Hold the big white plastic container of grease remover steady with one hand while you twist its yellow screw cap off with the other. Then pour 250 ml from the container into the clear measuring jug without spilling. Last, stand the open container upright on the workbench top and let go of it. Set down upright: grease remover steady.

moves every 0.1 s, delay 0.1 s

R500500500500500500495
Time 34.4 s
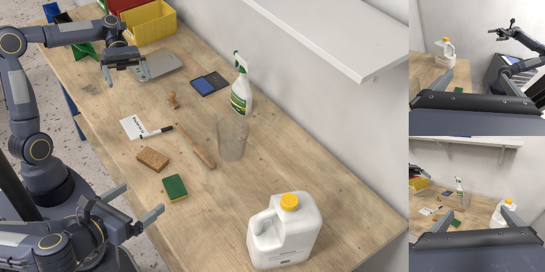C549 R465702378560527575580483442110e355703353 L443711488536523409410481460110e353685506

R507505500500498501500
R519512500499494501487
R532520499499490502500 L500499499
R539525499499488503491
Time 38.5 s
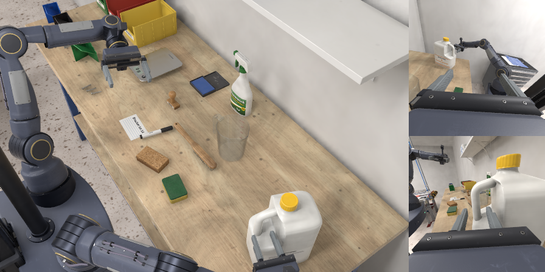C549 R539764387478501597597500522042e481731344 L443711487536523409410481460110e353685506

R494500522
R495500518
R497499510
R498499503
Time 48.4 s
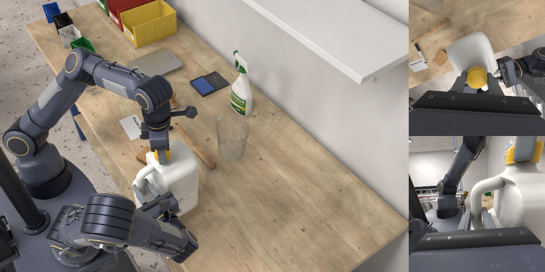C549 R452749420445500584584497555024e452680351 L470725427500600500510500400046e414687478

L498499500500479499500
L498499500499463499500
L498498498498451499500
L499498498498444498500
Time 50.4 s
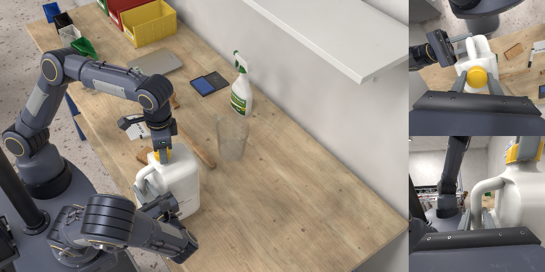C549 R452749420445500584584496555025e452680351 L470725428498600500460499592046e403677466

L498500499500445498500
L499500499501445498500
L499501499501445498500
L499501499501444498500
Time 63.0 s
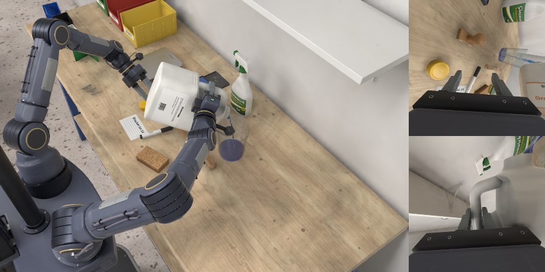C549 R504728501511500599462592504024e478696373 L446785551563565457553424463070e376694528

hold
hold
hold
hold
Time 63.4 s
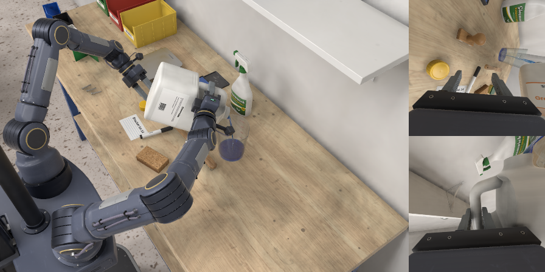C549 R504728501511500599462592504024e478696373 L446785551563565457553424463070e376694528

hold
hold
hold
hold
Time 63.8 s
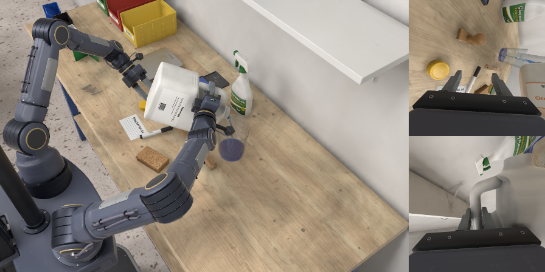C549 R504728501511500599462592504024e478696373 L446785551563565457553424463070e376694529

hold
hold
R500497499501500503500
R501497499501500504500
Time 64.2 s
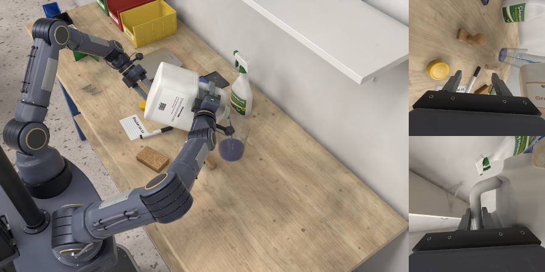C549 R504728501511500599462592504024e478696373 L446785551563565457553424463070e376694529

R501498499501500504500
R501498499501500504500
hold
hold
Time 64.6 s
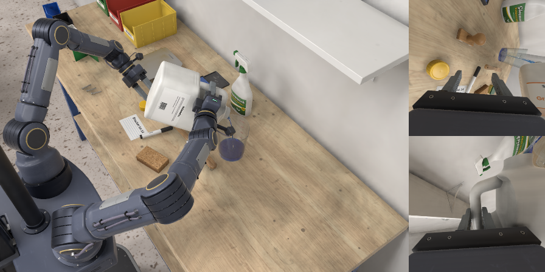C549 R505728501511500599459591505024e479697373 L446785551563565457553424463070e376694529

hold
hold
hold
hold
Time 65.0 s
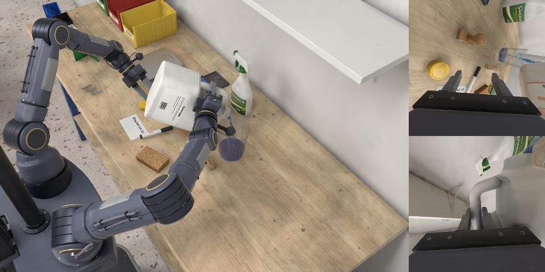C549 R505728501511500599459591505024e479697373 L446785551563565457553424463070e376694528

hold
hold
hold
hold
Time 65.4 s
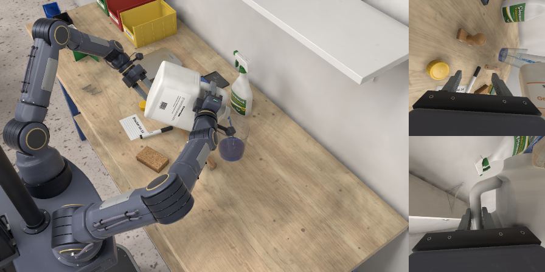C549 R505728501511500599459591505024e479697373 L446785551563565457553424463070e376694529

hold
hold
hold
hold
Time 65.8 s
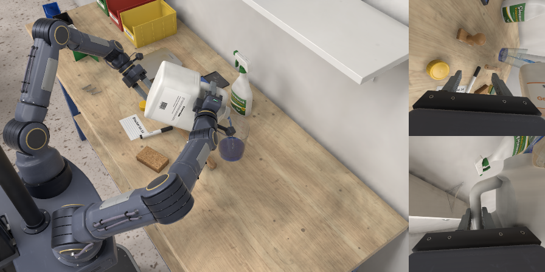C549 R505728501511500599459591505024e479697373 L446785551563565457553424463070e376694529

hold
hold
hold
hold
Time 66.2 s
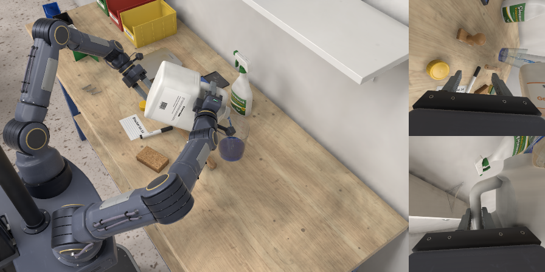C549 R505728501511500599459591505024e479697373 L446785551563565457553424463070e376694529

hold
hold
hold
hold
